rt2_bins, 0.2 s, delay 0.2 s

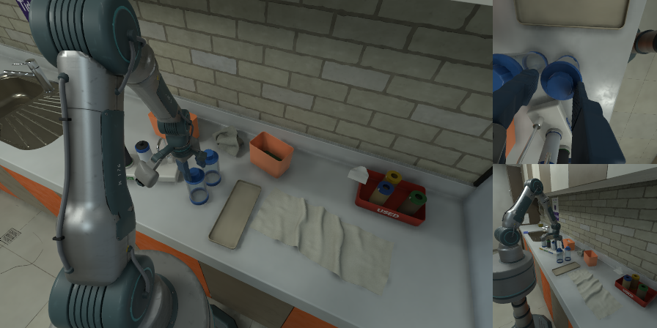R 428 203 168, 0 0 -100, -100 7 0, 57. Base. Camera 49 -263 901, 56 33 -76, 53 -85 1

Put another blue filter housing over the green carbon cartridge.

0 128 128 128 128 128 128 93 128 128 128
